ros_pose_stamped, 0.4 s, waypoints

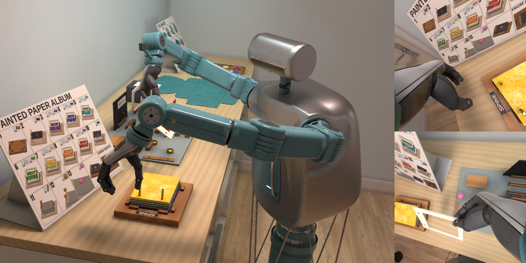R 513 -182 199, -25 83 -50, 45 -35 -82, 0, tips 15 42 124, 21 53 125, 5 54 125. L 703 260 120, -19 6 -98, -93 30 20, 50, tips 15 -14 124, 21 -79 125, 4 -79 125. Base. Camera 933 1384 717, -32 -88 -35, -95 31 9
right_pose: {position: {x: 0.5131, y: -0.1821, z: 0.1985}, orientation: {x: -0.822, y: -0.270, z: -0.012, w: 0.501}}
right_gripper: {position: 0.0000}
right_thumb: {thumb_x: 0.0150, thumb_y: 0.0423, thumb_z: 0.1239}
right_index: {index_x: 0.0206, index_y: 0.0532, index_z: 0.1249}
right_middle: {middle_x: 0.0051, middle_y: 0.0540, middle_z: 0.1248}
left_pose: {position: {x: 0.7033, y: 0.2605, z: 0.1204}, orientation: {x: 0.587, y: -0.803, z: -0.083, w: 0.060}}
left_gripper: {position: 0.0501}
left_thumb: {thumb_x: 0.0151, thumb_y: -0.0142, thumb_z: 0.1241}
left_index: {index_x: 0.0210, index_y: -0.0794, index_z: 0.1252}
left_middle: {middle_x: 0.0044, middle_y: -0.0793, middle_z: 0.1251}
base: {forward: 0.0000, left: 0.0000, turn_left: 0.000}

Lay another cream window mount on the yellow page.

right_pose: {position: {x: 0.5575, y: -0.0441, z: 0.1625}, orientation: {x: -0.786, y: -0.185, z: 0.078, w: 0.585}}
right_thumb: {thumb_x: 0.0220, thumb_y: 0.0782, thumb_z: 0.1029}
right_index: {index_x: 0.0193, index_y: 0.0297, index_z: 0.1118}
right_middle: {middle_x: 0.0047, middle_y: 0.0415, middle_z: 0.1175}
left_pose: {position: {x: 0.7032, y: 0.2606, z: 0.1208}, orientation: {x: 0.587, y: -0.803, z: -0.083, w: 0.060}}
left_thumb: {thumb_x: 0.0153, thumb_y: -0.0140, thumb_z: 0.1240}
left_index: {index_x: 0.0210, index_y: -0.0794, index_z: 0.1251}
left_middle: {middle_x: 0.0044, middle_y: -0.0789, middle_z: 0.1251}
